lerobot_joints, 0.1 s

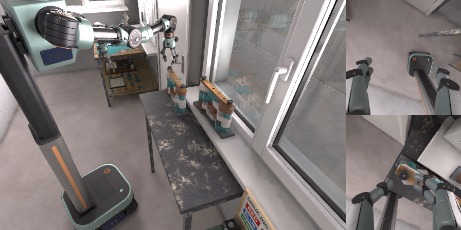R joints 66 -15 29 -6 -95 91, 677 -75 240, 1 0 -100, 21 -98 0, 44, tips 0 -31 146, 12 30 146, -12 29 147. L joints 5 23 113 26 -116 100, 424 327 162, 0 0 -100, 0 -100 0, 126, tips 0 75 145, 12 -74 147, -12 -74 147. Torso joints 926. Base. Camera -112 -1030 782, 51 59 -62, 76 -65 0
{"right_j1.pos": 65.9, "right_j2.pos": -15.2, "right_j3.pos": 28.7, "right_j4.pos": -6.2, "right_j5.pos": -94.9, "right_j6.pos": 91.3, "right_grip.pos": 35, "right_thumb_x.pos": 0.0, "right_thumb_y.pos": -31.1, "right_thumb_z.pos": 145.9, "right_index_x.pos": 11.5, "right_index_y.pos": 30.1, "right_index_z.pos": 146.5, "right_middle_x.pos": -11.5, "right_middle_y.pos": 29.5, "right_middle_z.pos": 147.0, "left_j1.pos": 5.2, "left_j2.pos": 23.1, "left_j3.pos": 112.6, "left_j4.pos": 25.7, "left_j5.pos": -115.7, "left_j6.pos": 99.6, "left_grip.pos": 100, "left_thumb_x.pos": 0.0, "left_thumb_y.pos": 75.1, "left_thumb_z.pos": 145.4, "left_index_x.pos": 11.5, "left_index_y.pos": -74.1, "left_index_z.pos": 146.5, "left_middle_x.pos": -11.5, "left_middle_y.pos": -74.1, "left_middle_z.pos": 146.5, "t1.pos": 926.1, "forward.pos": 0.0, "left.pos": 0.0, "turn_left.pos": 0.0}

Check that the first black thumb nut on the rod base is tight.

{"right_j1.pos": 66.3, "right_j2.pos": -15.1, "right_j3.pos": 26.7, "right_j4.pos": -6.0, "right_j5.pos": -93.4, "right_j6.pos": 91.4, "right_grip.pos": 35, "right_thumb_x.pos": 0.0, "right_thumb_y.pos": -31.2, "right_thumb_z.pos": 145.9, "right_index_x.pos": 11.5, "right_index_y.pos": 29.8, "right_index_z.pos": 146.5, "right_middle_x.pos": -11.5, "right_middle_y.pos": 30.3, "right_middle_z.pos": 147.0, "left_j1.pos": 4.8, "left_j2.pos": 22.6, "left_j3.pos": 111.7, "left_j4.pos": 25.0, "left_j5.pos": -114.6, "left_j6.pos": 99.0, "left_grip.pos": 100, "left_thumb_x.pos": 0.0, "left_thumb_y.pos": 75.1, "left_thumb_z.pos": 145.4, "left_index_x.pos": 11.5, "left_index_y.pos": -74.1, "left_index_z.pos": 146.5, "left_middle_x.pos": -11.5, "left_middle_y.pos": -74.1, "left_middle_z.pos": 146.5, "t1.pos": 944.0, "forward.pos": 0.0, "left.pos": 0.1, "turn_left.pos": 0.0}
